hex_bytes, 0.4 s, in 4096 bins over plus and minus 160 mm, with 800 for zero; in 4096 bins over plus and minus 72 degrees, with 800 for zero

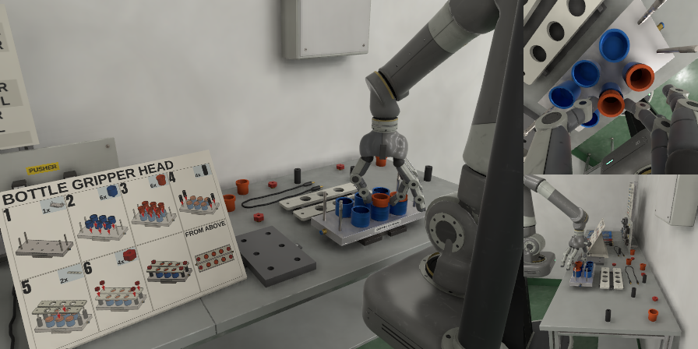R 288 416 907, 2 100 -1, 96 -2 -29, 39, tips 0 -32 176, 30 95 176, 0 30 178, -30 95 176. Base. Camera 524, -1 36 93, 100 4 0

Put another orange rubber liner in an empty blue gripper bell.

80D804824800800800D7B800800800800800800800800800800800800800800800
